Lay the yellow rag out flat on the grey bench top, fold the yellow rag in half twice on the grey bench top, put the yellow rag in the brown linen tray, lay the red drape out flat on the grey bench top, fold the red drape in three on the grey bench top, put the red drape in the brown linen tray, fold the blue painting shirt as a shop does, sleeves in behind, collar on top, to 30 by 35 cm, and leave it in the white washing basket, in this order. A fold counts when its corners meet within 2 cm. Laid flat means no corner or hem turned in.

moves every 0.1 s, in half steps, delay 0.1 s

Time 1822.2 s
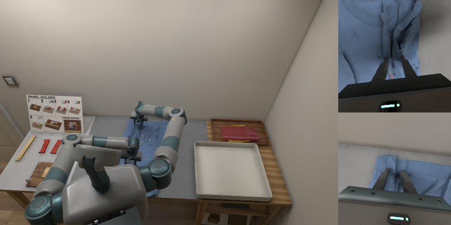C544 R443828552484594532598517498044e516734481 L438828453484599500401484504044e367746437

R526458486499504483500 L527456503501500482500
R523452486501502484500e495462506 L523452502501500484500
R520450483499502486500 L519452503501500487500
R515446484499502486500 L516452503499500489500
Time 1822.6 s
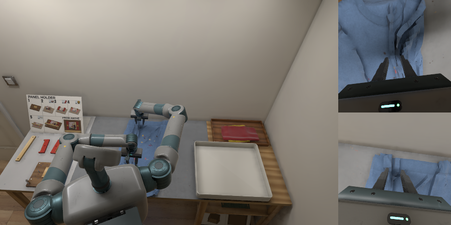C544 R446822551492594532599510497044e516730481 L442822453492600500400492504044e365745437

R513446480501502487500 L513452504499500489500
R509448478501502487500 L513450504499500489500
R508456480501502490500 L507458504
R503466484501502493500 L504468504
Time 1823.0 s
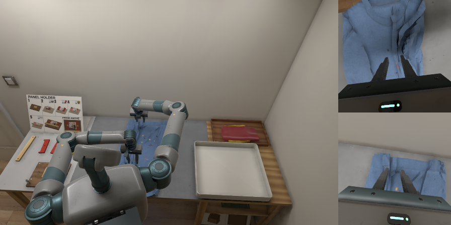C544 R448814548499595532600503496044e517724482 L445814454498600500400498504044e363741437

R502480489
hold
hold
hold
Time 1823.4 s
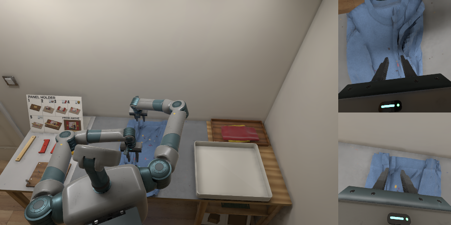C544 R449811547501595532600500495044e517721482 L445812455499600500400499504044e363740437

R498496487500498500500 L484496499501498499500
R499496475499496499500 L468494503501494499500
R498496455499494499500 L440488510503488500500
R497494438496490499500 L416484515501484501500e428496484
R495494425496488499500 L402482522503482503500
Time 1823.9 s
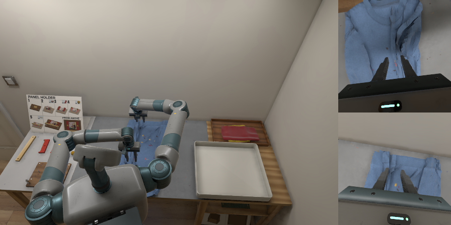C544 R449811542501595532600500497044e520720481 L439811456500600501400500500044e355739436

R495492420493488499500 L395482526503482503500
R492492417493486499500 L398484529503482503500
R490492418491486498500 L398484532504480504500
R488494418491484498500 L400486533504480504500
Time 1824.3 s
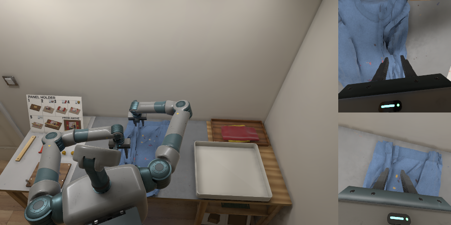C544 R448810530499596529600500505044e524719480 L423808461498600502400499490044e342737432

R485494419493484496500 L401486534506480503500
R485496419493484496500 L401486537506480503500
R485496419493484496500e496494502 L403486541507478504500
R485498419491482498500 L404490546507478504500
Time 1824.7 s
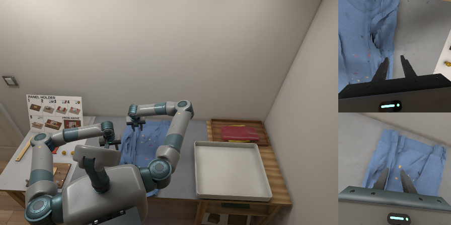C544 R445809517498597525599498514044e525718480 L407806467497600505402498479044e331734428

R483498417491480498500 L405492548507478504500
R480502417490480496500 L405494551507478504500
R475500420491480495500 L403492553509478505500
R464500424491478495500 L406492555510478507500
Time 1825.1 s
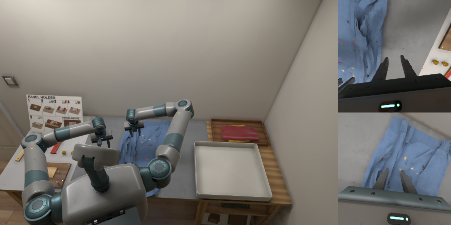C544 R443809504498598520597497524044e524718480 L392805476494599508406497467044e324732424

R452498424491478495500e451494512 L411492559510478507500
R445498426490476496500 L415494564512480505500
R440496429490476496500 L420494568512480505500
R433496431490476496500 L420494570512480505500
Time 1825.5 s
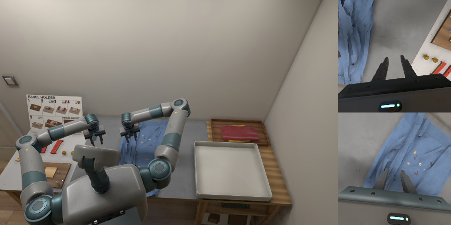C544 R435809493498599515593496537044e517717482 L377805486490599512411496455044e320731422

R426498430490476496500 L420494570512478505500
R423498430490474496500 L423496570513478506500
R420498433490474496500 L425496570513480506500
R419500435490474496500 L428496573513480506500
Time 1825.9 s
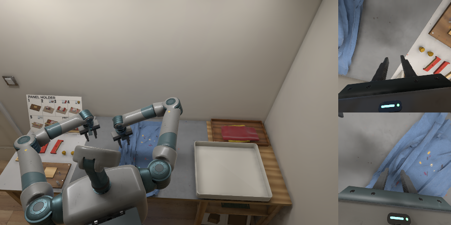C544 R425809483498599510588497548044e507717484 L366804496486598516416496446044e320731422

R416504437490474496500e401508505 L430494574514480505500
R411504441490472496500 L431494575516480506500
R412502445490474496500 L434494575516482506500
R426502454491478498500 L446496562512486505500
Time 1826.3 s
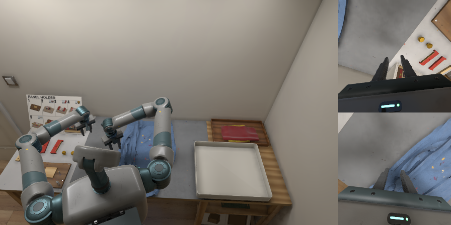C544 R409810472500600504578498562044e487719485 L353803510480596521424499436044e323730424

R447502466493484499500 L460494544510490504500
R471502479 L478496524
hold
hold
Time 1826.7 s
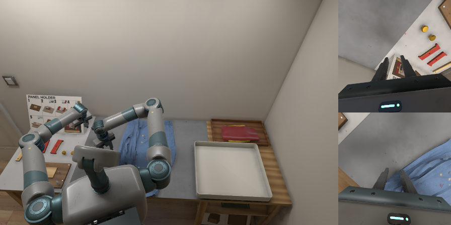C544 R401811467501600500573499569044e480720484 L347803518477594524427500431044e325730425

hold
hold
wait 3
R504498498 L504496498
hold
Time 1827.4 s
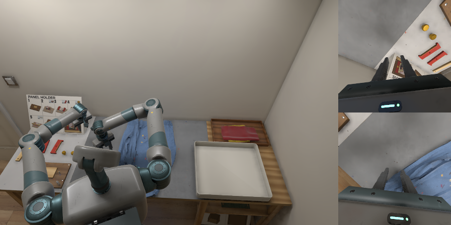C544 R401811467501600500572500569044e480720484 L347803518477594525427500431044e324730425

hold
L501498499
hold
hold
B500500498
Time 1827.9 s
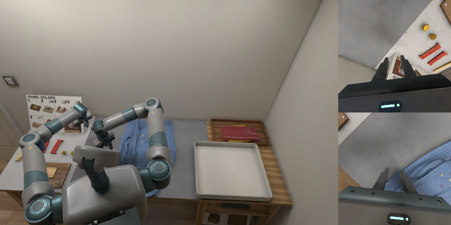C544 R401811467501600500572500569044e481720484 L347803518477594525427500431044e325730425

B500500490
B500500479
B500500467
B500500456
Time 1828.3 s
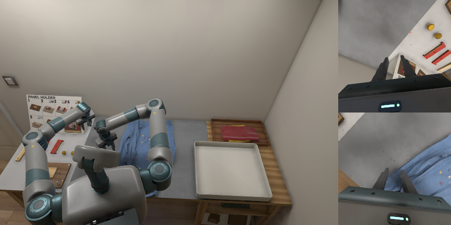C544 R406811469501600500575499566044e485720483 L354803522478594526424501434044e327730428

B500500447
B500500439
B500500432
B500500426
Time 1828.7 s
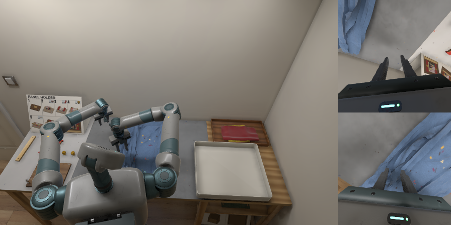C544 R432811473501600500587500550044e514720471 L392803536484594530413501450044e348730450

B500500423
B500500421
B500500421
B500500423
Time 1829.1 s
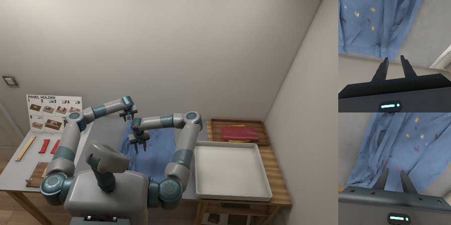C544 R464811472500600500596500528044e542720451 L439803542491594533404500472044e377730469

B500500427
B500500432
B500500439
B500500447
